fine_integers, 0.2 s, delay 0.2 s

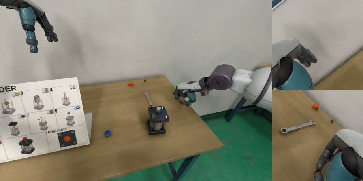R 695 -313 896, 0 1 -100, 87 50 1, 0, tips 24 43 133, 27 70 136, 9 56 79. L 742 306 1233, 0 0 -100, -100 0 0, 119, tips 21 14 152, 30 -130 154, 6 -130 154. Base. Camera 234 -8 1364, 79 -7 -61, -9 -100 0
69482,-31278,89587,15744,27179,105,0,2386,4257,13344,2705,7009,13580,889,5552,7888,74156,30619,123314,22203,-22200,-4,11900,2135,1351,15194,2995,-12958,15361,580,-13009,15449,0,0,0

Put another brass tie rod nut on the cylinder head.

68272,-29212,92193,15230,27456,54,0,2493,5161,12926,2832,6115,13082,887,5554,7878,74127,30617,123342,22203,-22201,-4,11900,2135,1350,15194,2995,-12958,15361,580,-13009,15449,-18,-4,2
